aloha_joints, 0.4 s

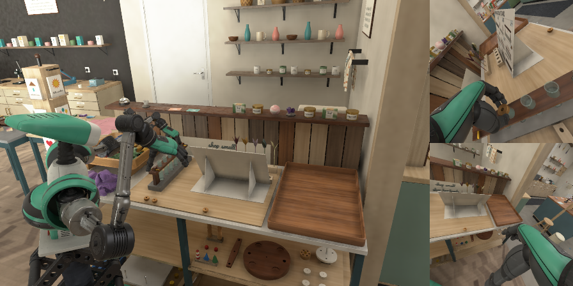R joints 93 74 -19 106 -81 115 -141, 361 -343 474, -1 26 -97, 100 0 -1, 96, tips 15 -12 123, 21 106 124, 4 106 125, -13 107 122, -28 104 102. L joints 71 47 -24 51 75 -86 -51, 621 445 169, 0 0 -100, -76 65 0, 18, tips 15 -30 124, 23 -63 125, 6 -63 125, -10 -43 56, -22 -41 51. Torso joints 228. Base. Camera 145 -1214 924, 38 83 -40, 90 -44 -5
[1.246, 0.815, -0.424, 0.895, 1.304, -1.510, -0.889, 0.19, 0.015, -0.030, 0.124, 0.023, -0.063, 0.125, 0.006, -0.063, 0.125, -0.010, -0.043, 0.056, -0.022, -0.041, 0.051, 1.622, 1.283, -0.338, 1.851, -1.420, 2.011, -2.457, 1.00, 0.015, -0.012, 0.123, 0.021, 0.106, 0.124, 0.004, 0.106, 0.125, -0.013, 0.107, 0.122, -0.028, 0.104, 0.102, 0.228, 0.000, 0.000, 0.000]

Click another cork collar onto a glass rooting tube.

[1.245, 0.815, -0.424, 0.895, 1.303, -1.509, -0.889, 0.24, 0.015, -0.028, 0.124, 0.024, -0.066, 0.125, 0.006, -0.066, 0.125, -0.010, -0.043, 0.056, -0.022, -0.041, 0.052, 1.623, 1.282, -0.338, 1.851, -1.421, 2.011, -2.457, 1.00, 0.015, -0.012, 0.123, 0.021, 0.106, 0.124, 0.004, 0.106, 0.125, -0.013, 0.107, 0.122, -0.028, 0.104, 0.102, 0.228, 0.000, 0.000, 0.000]
